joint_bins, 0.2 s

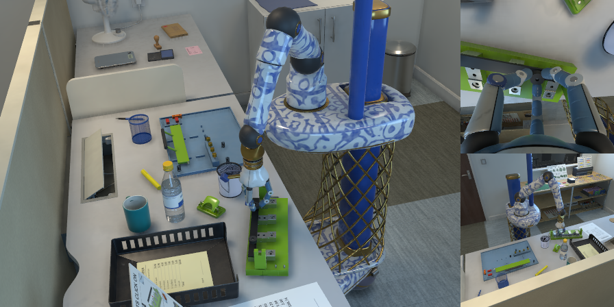R joints -57 46 -11 114 22 22 155, 334 305 69, 0 -1 -100, -58 -81 1, 20, tips 0 -18 146, 15 8 146, -17 9 146. Torso joints 593. Base. Camera 634 1588 1106, -15 -83 -54, -97 22 -6

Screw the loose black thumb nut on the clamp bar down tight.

129 128 129 128 130 128 129 39 128 126 128 130 130 128 126 130 128 128 128 128 128
